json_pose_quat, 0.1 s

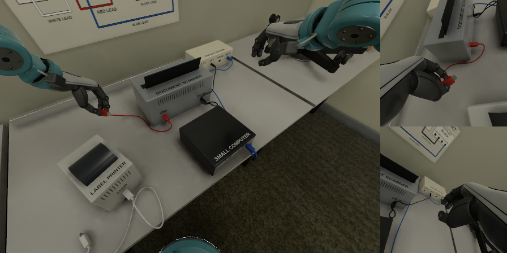R 585 -195 267, 26 5 -96, 95 17 26, 22, tips 16 51 119, 21 89 125, 5 88 126. L 502 277 156, -26 -5 -97, -95 22 24, 4, tips 19 -53 119, 26 -73 125, 4 -70 123. Base. Head 0 52. Camera 191 0 494, 62 0 -79, 0 -100 0
{"right": {"position": [0.585, -0.195, 0.267], "rotation": [0.084, 0.637, 0.759, 0.103], "gripper": 0.022, "thumb": [0.016, 0.051, 0.119], "index": [0.021, 0.089, 0.125], "middle": [0.005, 0.088, 0.126]}, "left": {"position": [0.502, 0.277, 0.156], "rotation": [0.116, 0.621, -0.772, -0.063], "gripper": 0.004, "thumb": [0.019, -0.053, 0.119], "index": [0.026, -0.073, 0.125], "middle": [0.004, -0.070, 0.123]}, "base": [0.000, 0.000, 0.000], "head": [0.001, 0.908]}

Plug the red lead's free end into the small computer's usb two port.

{"right": {"position": [0.585, -0.195, 0.268]}, "left": {"position": [0.502, 0.268, 0.163], "rotation": [0.124, 0.640, -0.756, -0.064], "gripper": 0.000, "thumb": [0.018, -0.074, 0.105], "index": [0.024, -0.058, 0.122], "middle": [0.005, -0.056, 0.117]}}
